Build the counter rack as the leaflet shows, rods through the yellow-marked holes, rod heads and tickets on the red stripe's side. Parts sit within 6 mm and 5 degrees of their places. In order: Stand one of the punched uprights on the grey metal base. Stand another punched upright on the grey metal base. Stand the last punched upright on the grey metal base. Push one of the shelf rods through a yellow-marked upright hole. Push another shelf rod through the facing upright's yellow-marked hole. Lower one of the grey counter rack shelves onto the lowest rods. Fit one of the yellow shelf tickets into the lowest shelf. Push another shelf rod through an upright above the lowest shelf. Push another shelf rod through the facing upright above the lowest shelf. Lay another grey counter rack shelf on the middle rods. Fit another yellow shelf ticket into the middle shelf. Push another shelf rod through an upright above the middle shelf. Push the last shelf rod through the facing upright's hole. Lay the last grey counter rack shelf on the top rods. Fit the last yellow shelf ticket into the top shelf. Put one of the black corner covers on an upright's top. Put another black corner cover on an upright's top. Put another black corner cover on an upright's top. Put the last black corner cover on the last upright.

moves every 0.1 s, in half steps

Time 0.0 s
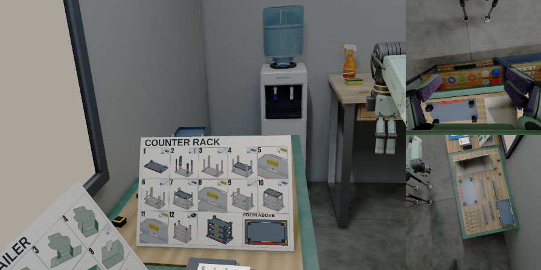C520 R615606492500600500469500405120e611583410

hold
R500494500
R500480500e500482500
R500466500e500466500
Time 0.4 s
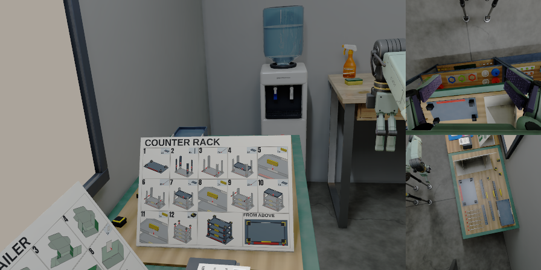C520 R615603492500600500468500405120e611582410

R500460500e500458500
R500466500e499464498
R500478500e499476498
hold
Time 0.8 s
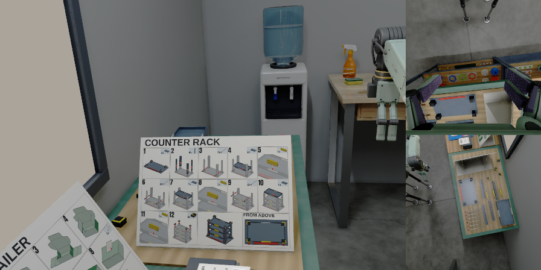C520 R615597492500600500468500405120e611574410

hold
hold
hold
hold
B500499500
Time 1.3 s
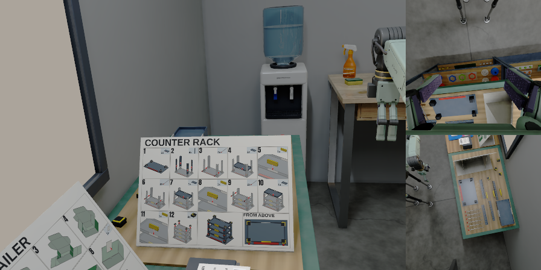C520 R615597492500600500468500405120e611574410

B502497501
B504493501
B506489502
B507486502
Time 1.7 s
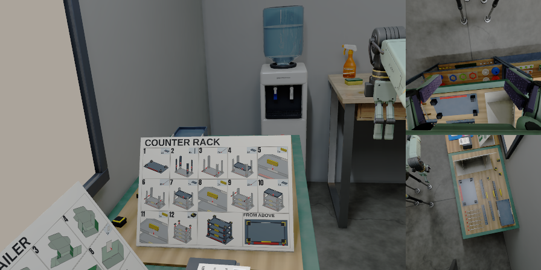C520 R614597494500600500469500405120e610574412

B509482503
B511479503
B513476504
B515473504
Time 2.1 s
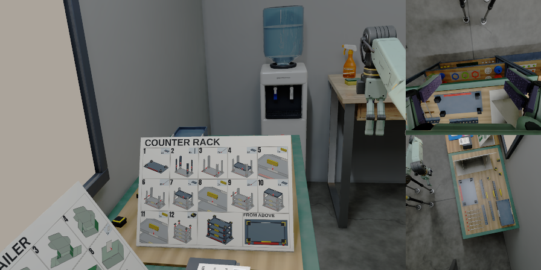C520 R612597503500600500470500405120e609574421

B516470505
B518467506
B519465506
B520463506
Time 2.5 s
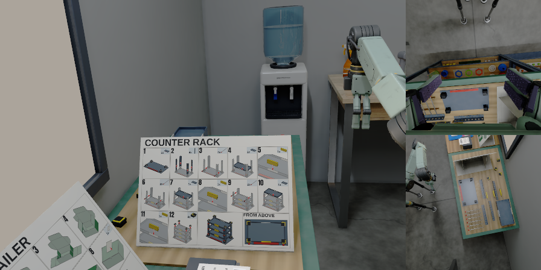C520 R608597519500600500472500404120e606574435

B520462506
B522459507
B523458507
B523457507
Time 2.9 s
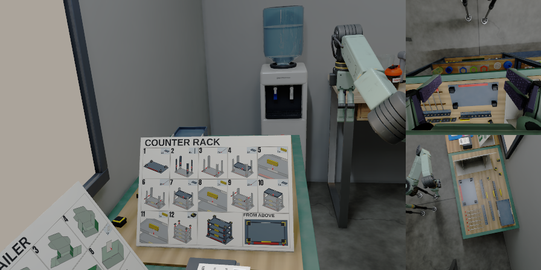C520 R603597534500600500473500404120e603574452

B523457507
B523456507
B523456507
B524455507
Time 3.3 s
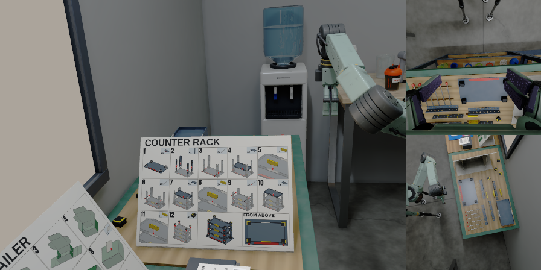C520 R597597555500600500476500403120e599574471

B524457507
B523458507
B523458507
B522459507
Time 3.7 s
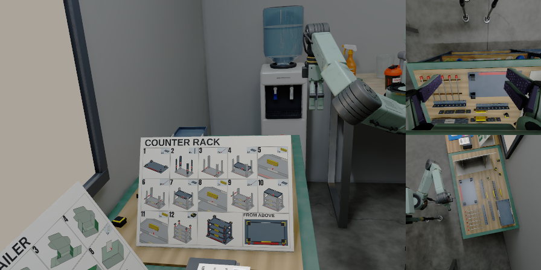C520 R591597571500600500477500403120e595574489

B521460507
B520462506
B519464506
B517468505
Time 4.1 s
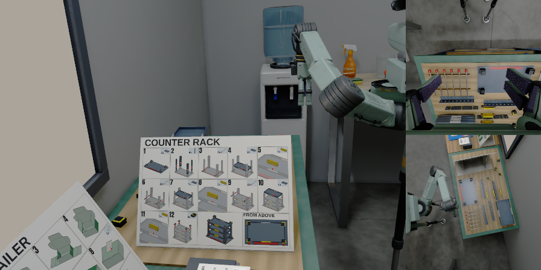C520 R585597588500600500480500402120e590574505

B516470505
B515473504
B513476504
B511478504
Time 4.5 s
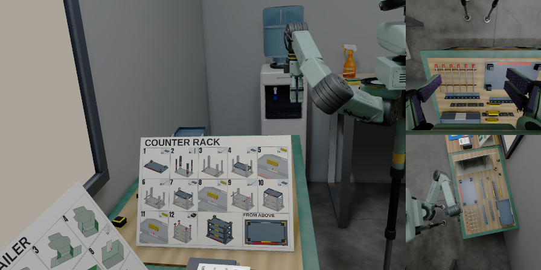C520 R581597599500600500481500402120e587574516

B509482503
B508486502
B506490502
B504493501
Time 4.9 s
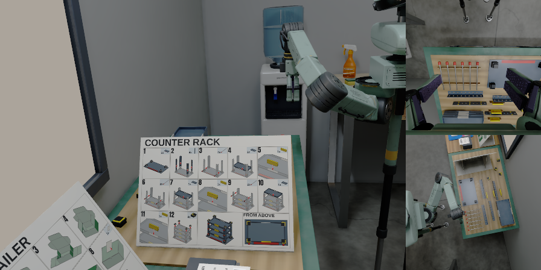C520 R578597605500600500482500402120e585574523

B502496501
hold
hold
hold
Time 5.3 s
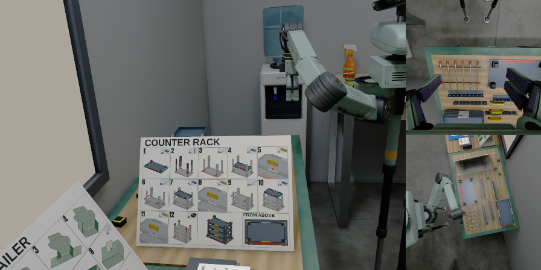C520 R578597605500600500482500402120e585574523

hold
R494504502501496497460
R467522515505480481460e507490497
R437542530512460461460e497500503
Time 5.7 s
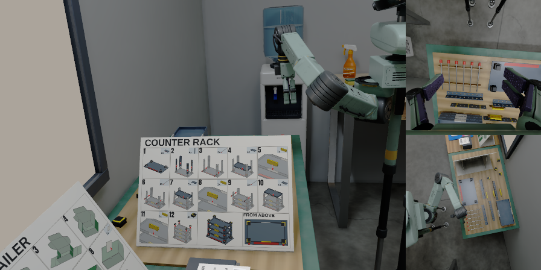C520 R576599606506600502488503401114e586573523

R415556541518446454460e476532510
R406560551521438457460e464554512
R404562556525432460460e467562509
R403560558526430462460e473564507
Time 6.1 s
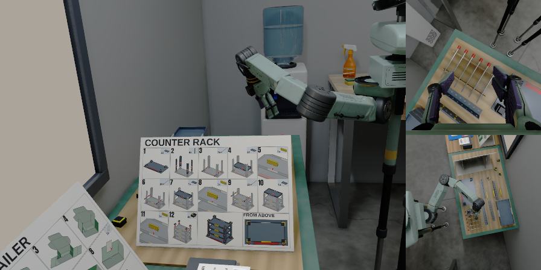C520 R556611617533591526535514407079e579583526

R403560558524428464460e475580503
R405562558525430466460
R408570556525428466463
R415572551526428468500
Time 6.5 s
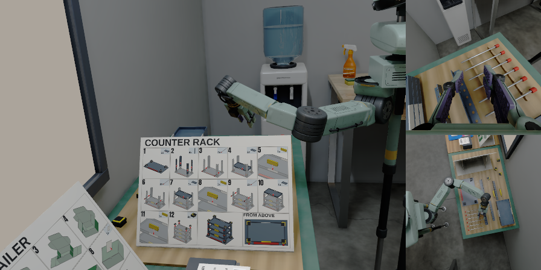C520 R533627630532571563584510446038e574600527

R425568545523434471500
R438562538521444477500
R458542525514462486500
R477524513508478493500
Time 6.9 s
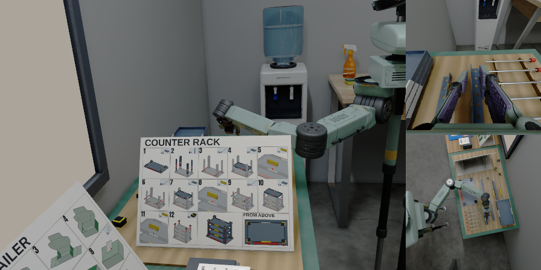C520 R522638637517558579598501479024e575613526

R491508506503490497500
R497502503502496499500
hold
R500500500
hold
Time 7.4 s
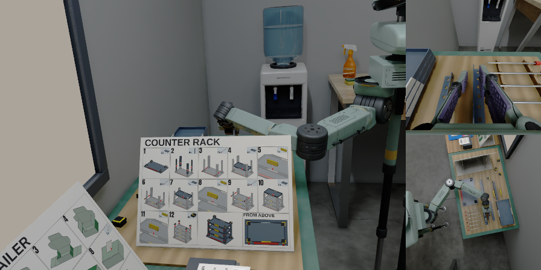C520 R521639638515557581598500482024e576614525

hold
R500518500500500500491
R501534502
R501540502
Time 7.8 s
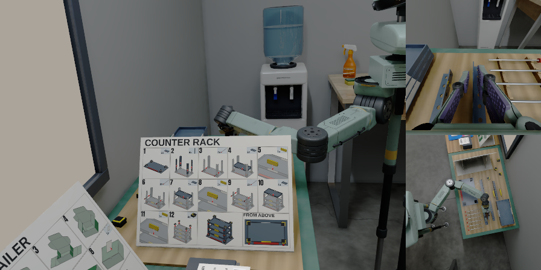C520 R521644638515557581598500482015e576616525

R500536500
R500530500
R500522500
R500514500
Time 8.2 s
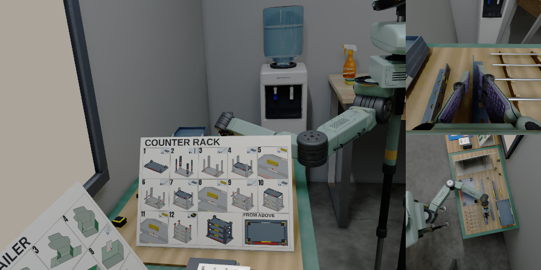C520 R521650638515557581598500482015e577620525

R500508500
hold
hold
R500500500500498500485
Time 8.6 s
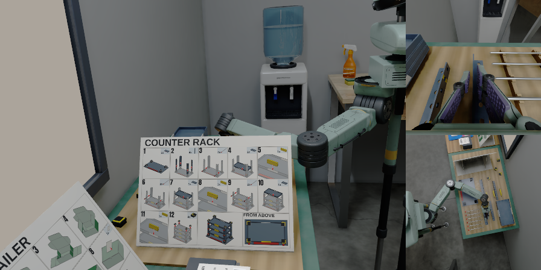C520 R521650638515557581598500482015e577620525

hold
hold
hold
hold
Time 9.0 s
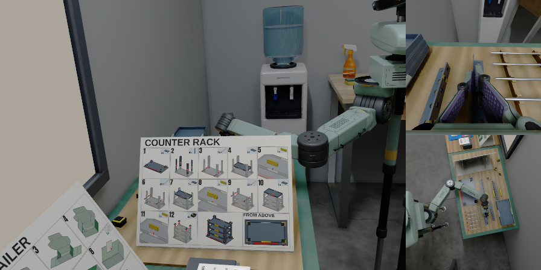C520 R521650638514557581598500483003e577620525

hold
hold
hold
R499476498
R499452492497500499500
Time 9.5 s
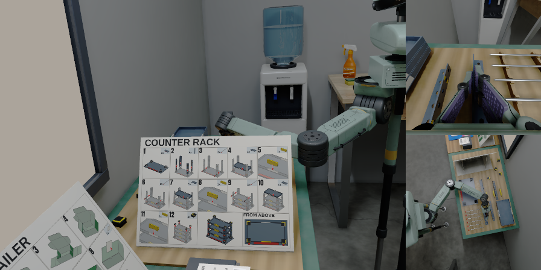C520 R521649638514557581598500483003e577620525

R496444469491502499500
R493450445487502499500
R489460414480502499500e514438477
R488468390475502497500
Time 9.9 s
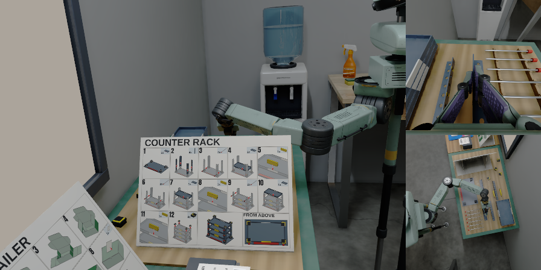C520 R520638626515565575598498482003e579608521

R488474384473502496500
R487476380471502497500
R486478379467502498500
R488480380464504497500
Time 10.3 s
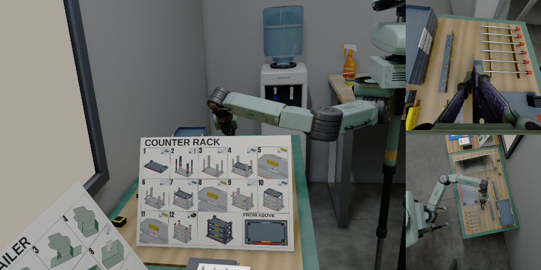C520 R517633600517579559598492482003e583596517

R491482374458506497500e512432504
R492484374454508499500e512432508
R494482371451508500500e510432513
R495484375449508501500
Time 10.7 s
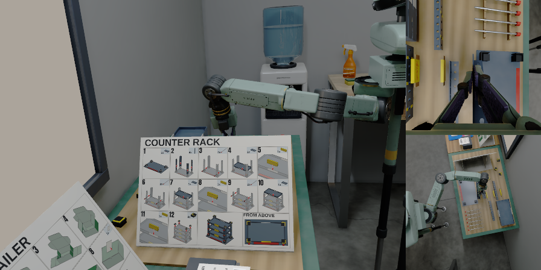C520 R516628569520594526597484481003e586583519

R493484376449508501500
R492486374447510502500
R492492374446510505500
R496498377445512507500
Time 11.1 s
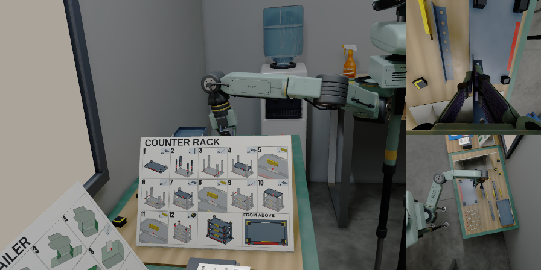C520 R514626542518597487596479482003e588573521

R498506389448514510500
R498512410455512512500
R499512438467510509500
R498508464481506506500
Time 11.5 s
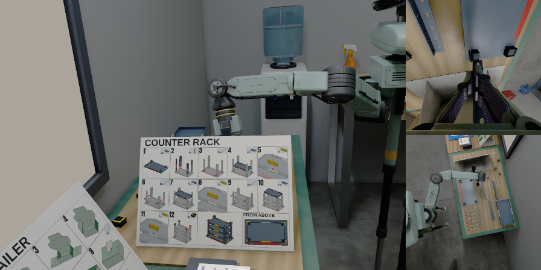C520 R514628525510591459596480480003e593568519

hold
hold
R500500500
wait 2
R500506500
R501516502499500498500
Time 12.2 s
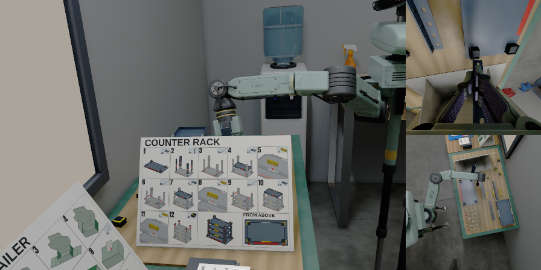C520 R514628524509590458596481480003e593568519

R501520502499500496500
R501514502
R500508500
R497506499
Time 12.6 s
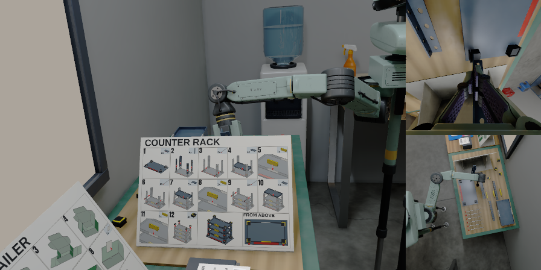C520 R514631524511590457596479480003e592569519

hold
R495504498
R496504495
R496504495
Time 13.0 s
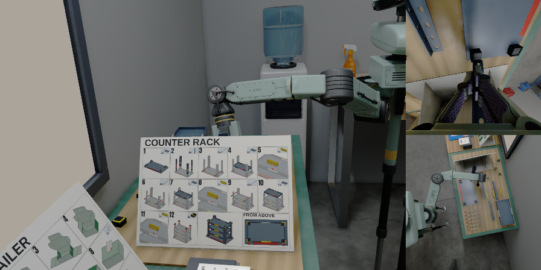C520 R513632524511590457596479480003e592570520

R497500497
R497500497
R500502500496500506500
R506504504490500513500
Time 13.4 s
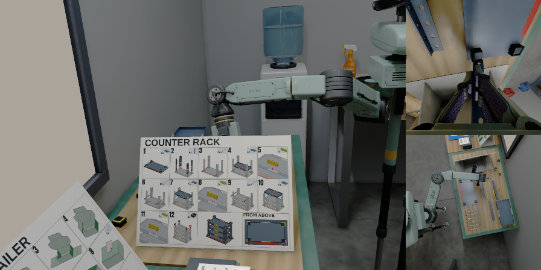C520 R513632523510590457596480480003e592570519

R512506508488502518500
R514506509487500520500
R514506509487500520500
R514508509489500520500
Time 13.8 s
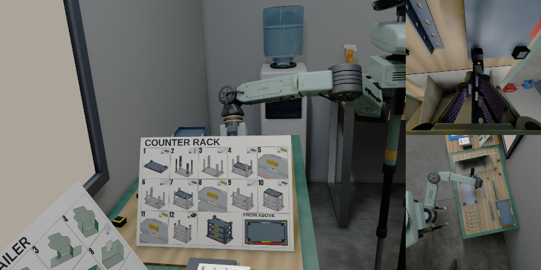C520 R516633525498585448598491481003e597566517

R512506508491500516500
hold
hold
hold
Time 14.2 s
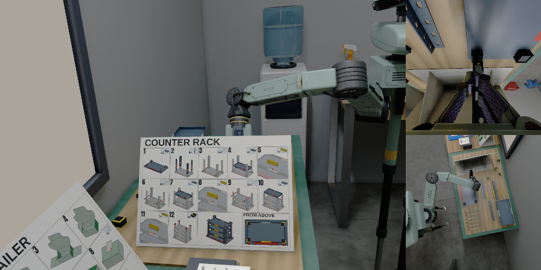C520 R518634526490582443598499481003e600564516

R501502502
R501508504e497516493
R501512502e495526487
R501512502e496524489
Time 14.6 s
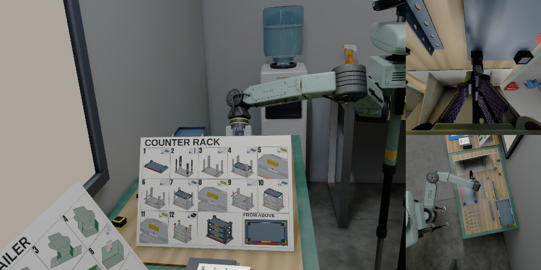C520 R518636526491582443598498481003e599567515

R501510502e496522491
R501512502e496522491
R500510500e496526489
R500510500e496524491
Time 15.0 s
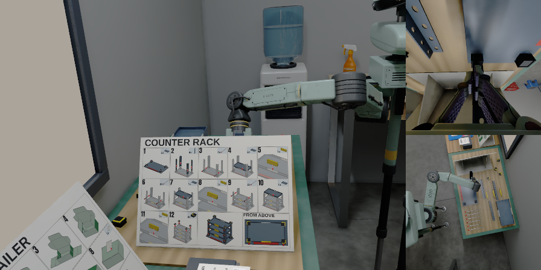C520 R518638527491582443598498481003e598572513

R501508502e497518493
Re498514494
hold
hold
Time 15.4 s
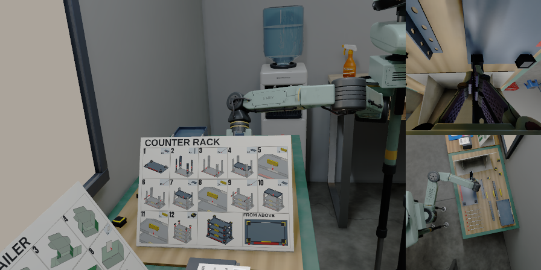C520 R518639527490582443598499481003e598575512

hold
R500500500500500500500
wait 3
R500500500500500500514
R500500500500500500510
hold
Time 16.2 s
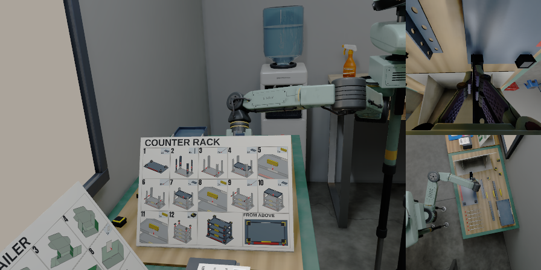C520 R518639527490582443598499481008e598574512

hold
R499496503
R502480516502500499500
R503466529503496503500
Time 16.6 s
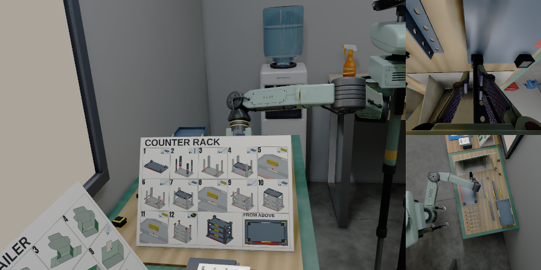C520 R518637528491582444598498481016e598574513

R497464536503486512500
R485470538503476523508
R473486535504462537500
R462500535507452549500
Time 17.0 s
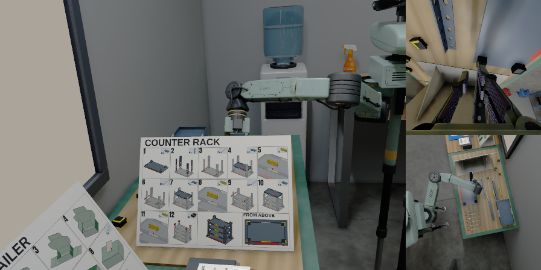C520 R515631536486581443599516500023e595571516

R457506532509446555500
R457506532510444556500
R456506531510444556500
R457506528510444556500e465528520
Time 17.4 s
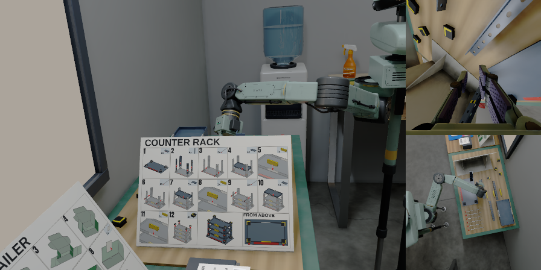C520 R506632543477578441576552539024e587575520

R458506525510442558500
R460506525510444558500
R460506523510444558500
R461506522512444556500
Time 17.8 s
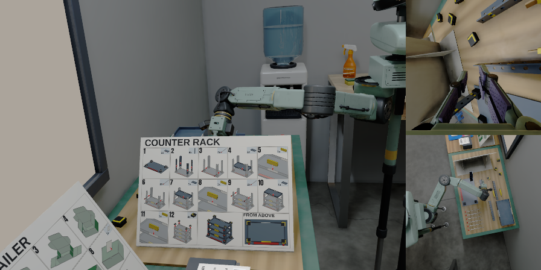C520 R498633548472572436532569565024e579581526

R462506524510444556500
R460506525510444558500e462510550
R462506524510446556500e466508550
R462506524510444556500e467508556
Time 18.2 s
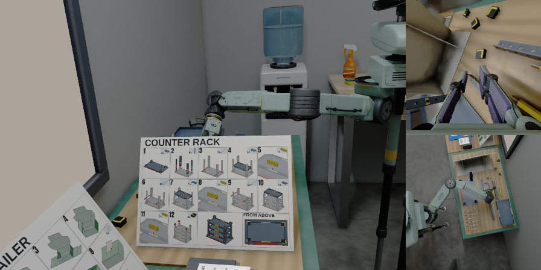C520 R488634553472564429465562570024e571585536

R460508525510444556500e464508566
R455508527510444558500e464516571
R451508528510444556500e466522581
R449510529509446555500e466526591
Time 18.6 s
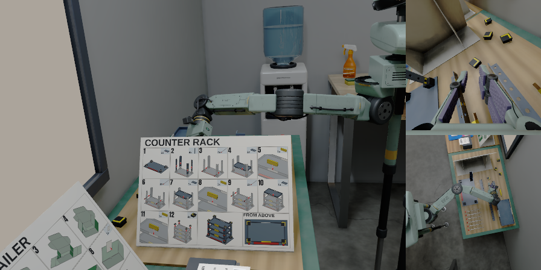C520 R478636559479559422417532547024e563589553

R451508528509454548500
R458508523508460542500
R474506515505474528500
R484504509502488514500
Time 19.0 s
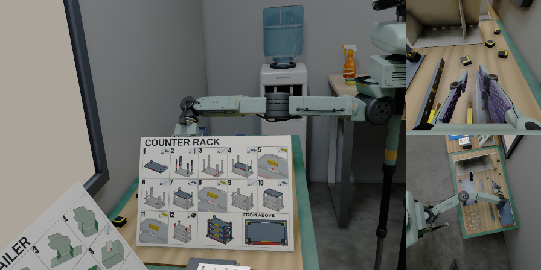C520 R469638564485557419402503520024e558595570

R493502503500496506500
hold
hold
hold
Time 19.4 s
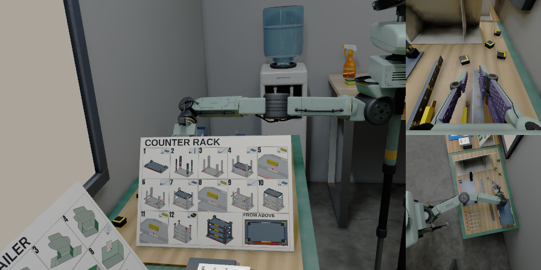C520 R468638564485557419402500518024e557596572

hold
R500518500500502500490
R501536502
R501544502
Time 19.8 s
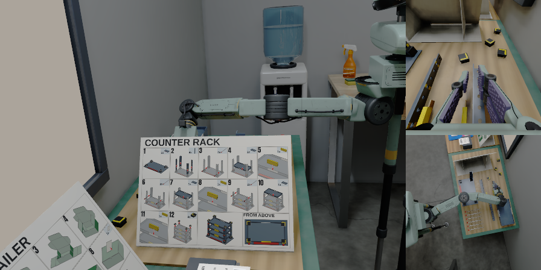C520 R468642564485557419402500519016e557598571

R501540502502502499500
R501532502
R502524499
R500516500
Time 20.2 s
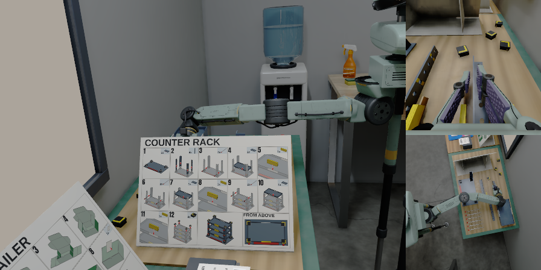C520 R469649565484558420402500519014e557601571

R500510500
hold
hold
R500500500500500500486
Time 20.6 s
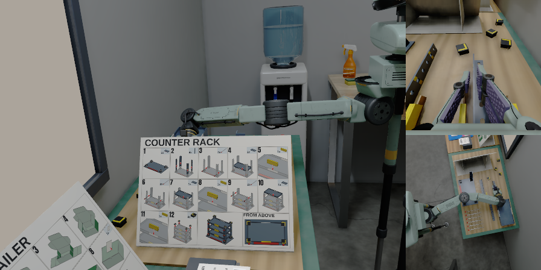C520 R469650565484558420402500519014e557602571

hold
hold
hold
hold
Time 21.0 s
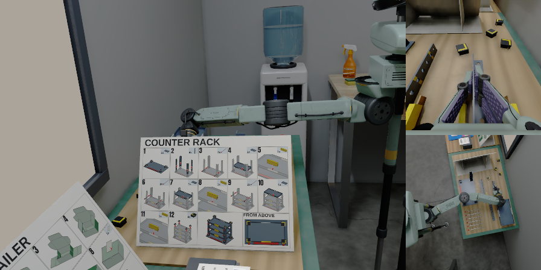C520 R469650565484558420402500519003e557602571

hold
hold
hold
R502476499
R508450499503500497500
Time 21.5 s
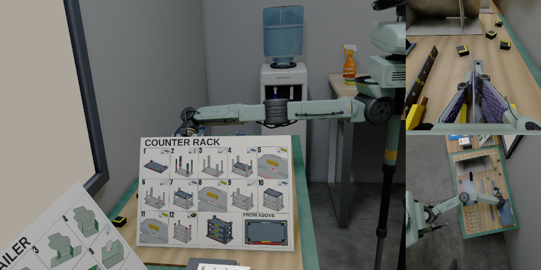C520 R469647565484558420402500520003e557601571

R524434495516502491500
R543434489528504484500
R565434485542504477500e531430412
R587438487553504472500e545428398
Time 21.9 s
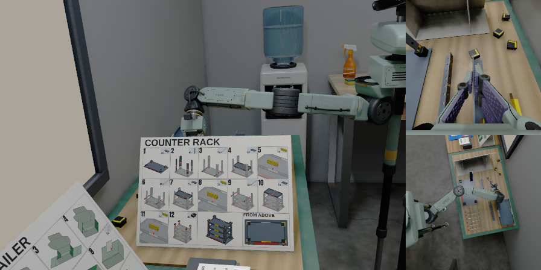C520 R478635563489574433403506523003e562588556

R602450496555504471500e553438401
R610462505553504472500e553458407
R614470515550504474500e558468414
R619474517550504474500e562476417
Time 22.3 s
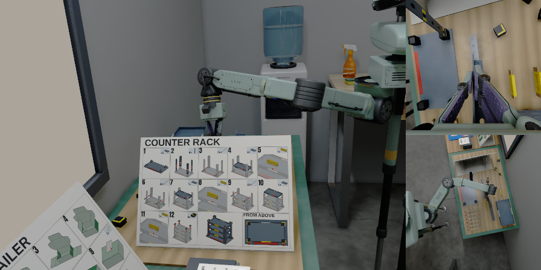C520 R504625565504596471406514533003e575577535

R619474517548502474500
R617472518548502474500e563500425
R619474517550504474500e567500430
R618476520549504476500
